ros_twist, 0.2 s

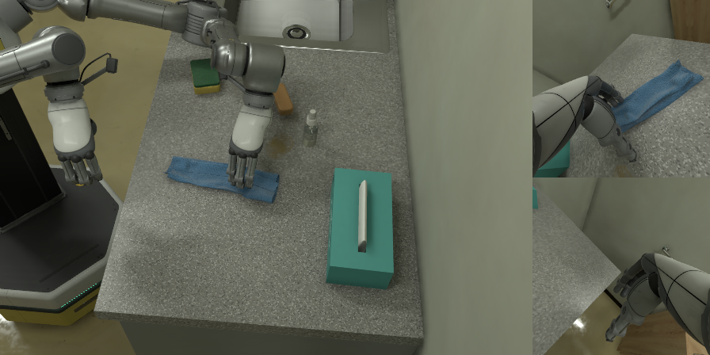R 562 85 157, 0 -1 -100, 87 -50 1, 58, tips 8 -12 132, 25 62 135, 7 61 135, -11 62 132. L 658 370 35, -1 2 -100, -57 82 2, 90, tips 9 10 133, 25 -96 136, 6 -97 136, -11 -97 131. Camera 1247 -91 1003, -44 40 -81, 65 76 2

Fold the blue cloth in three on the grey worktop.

right_twist: {linear: {x: 0.000, y: 0.000, z: 0.000}, angular: {x: 0.00, y: 0.00, z: 0.00}}
right_gripper: {position: 0.058}
right_thumb: {thumb_x: 0.000, thumb_y: 0.000, thumb_z: 0.000}
right_index: {index_x: 0.000, index_y: 0.000, index_z: 0.000}
right_middle: {middle_x: 0.000, middle_y: 0.000, middle_z: 0.000}
right_ring: {ring_x: 0.000, ring_y: 0.000, ring_z: 0.000}
left_twist: {linear: {x: 0.006, y: 0.040, z: -0.059}, angular: {x: 0.00, y: 0.00, z: -0.04}}
left_gripper: {position: 0.090}
left_thumb: {thumb_x: 0.000, thumb_y: 0.000, thumb_z: 0.000}
left_index: {index_x: 0.000, index_y: 0.000, index_z: 0.000}
left_middle: {middle_x: 0.000, middle_y: 0.000, middle_z: 0.000}
left_ring: {ring_x: 0.000, ring_y: 0.000, ring_z: 0.000}
